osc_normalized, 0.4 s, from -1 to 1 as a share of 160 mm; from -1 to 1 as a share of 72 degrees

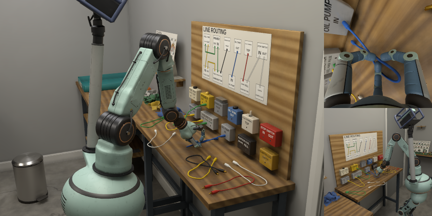R 441 198 27, 65 4 -76, -75 -5 -65, 13, tips 0 -14 133, 12 8 132, -13 7 132. Base. Camera -280 -1251 714, 32 90 -29, 94 -35 -2

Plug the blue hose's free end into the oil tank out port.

[0.000, 0.000, 0.000, 0.000, 0.000, 0.000, 1.00, 0.000, 0.033, 0.002, -0.019, -0.016, 0.002, 0.030, -0.016, 0.001, 0.000, 0.000, 0.000]
